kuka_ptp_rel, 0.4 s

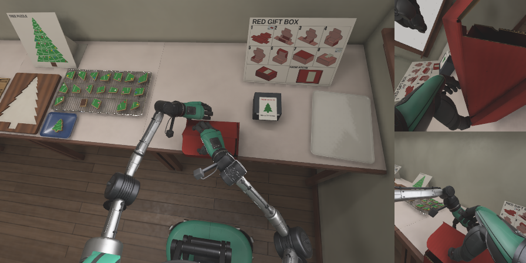R joints 40 23 -36 119 28 -61 41, 531 33 1003, 26 53 -81, 87 23 43, 69, tips 16 5 124, 21 90 125, 4 89 125, -12 90 122, -27 90 109. L joints 71 13 -43 47 76 -66 -79, 687 60 876, 34 -3 -94, -3 100 -5, 69, tips 15 -5 124, 21 -89 125, 4 -89 125, -12 -90 122, -28 -91 109. Torso joints 236. Base. Camera 267 -93 1764, 36 16 -92, 13 -98 -12

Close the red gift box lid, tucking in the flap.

R: PTP_REL {A1 -0.72, A2 0.13, A3 -0.08, A4 0.05, A5 -0.21, A6 0.30, A7 0.18}
R: GRIP(70.2)
R: SET_thumb({thumb_x -1.1, thumb_y 0.5, thumb_z 0.1})
L: GRIP(69.7)
